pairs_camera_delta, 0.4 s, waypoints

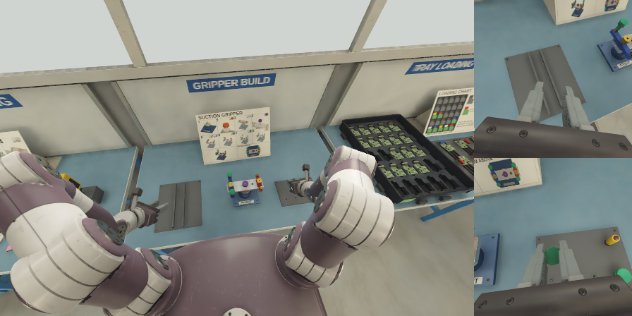R 277 119 891, -12 -7 99, 98 -16 11, 23. L -312 193 724, 22 -4 97, 94 28 -20, 32. Base. Camera 893, 0 -60 -80

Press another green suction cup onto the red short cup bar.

R: position x=-123 y=-63 z=-13 rotation rx=+0.1 ry=-11.7 rz=-14.5 grip=-23 | L: position x=+0 y=+0 z=+0 | base forward=+0 left=+0 turn_left=+0.0
